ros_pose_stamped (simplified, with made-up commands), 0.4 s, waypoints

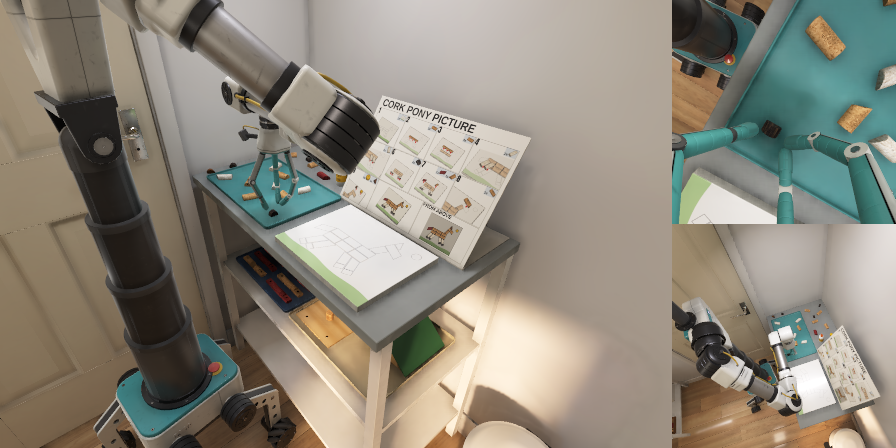R 349 -104 41, -1 1 -100, 99 -11 -1, 22, tips 0 -38 200, 6 3 199, -5 5 200. Base. Camera -180 -805 532, 61 57 -55, 68 -73 0
pose: {position: {x: 0.3491, y: -0.1036, z: 0.0409}, orientation: {x: -0.745, y: -0.667, z: 0.001, w: 0.005}}
gripper: {position: 0.0220}
thumb: {thumb_x: 0.0000, thumb_y: -0.0379, thumb_z: 0.1997}
index: {index_x: 0.0061, index_y: 0.0032, index_z: 0.1995}
middle: {middle_x: -0.0054, middle_y: 0.0051, middle_z: 0.2003}
base: {forward: 0.0000, left: 0.0000, turn_left: 0.000}

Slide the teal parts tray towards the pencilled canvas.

pose: {position: {x: 0.3603, y: -0.1025, z: 0.0500}, orientation: {x: -0.665, y: -0.747, z: 0.001, w: 0.002}}
gripper: {position: 0.0609}
thumb: {thumb_x: 0.0000, thumb_y: -0.0388, thumb_z: 0.1998}
index: {index_x: 0.0335, index_y: 0.0195, index_z: 0.1995}
middle: {middle_x: -0.0333, middle_y: 0.0194, middle_z: 0.1998}
